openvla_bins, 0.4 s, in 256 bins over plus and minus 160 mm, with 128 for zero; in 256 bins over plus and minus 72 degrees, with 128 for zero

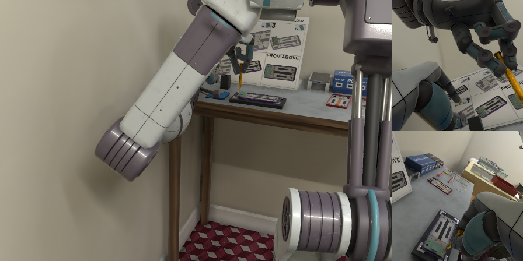R 153 -213 1414, 8 91 41, 95 6 -32, 0, tips 23 49 153, 25 67 154, 9 56 79. L 73 -218 1521, 43 5 90, 1 100 -6, 12, tips 22 -35 154, 23 -82 155, 9 -54 92. Base. Camera 1254, 3 -93 -37

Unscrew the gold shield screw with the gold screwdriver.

128 128 127 128 117 124 0 128 128 128 128 128 128 128 128 128 128 128 128 128 128 128 27 128 128 128 128 128 128 128 128 128 128 128 128
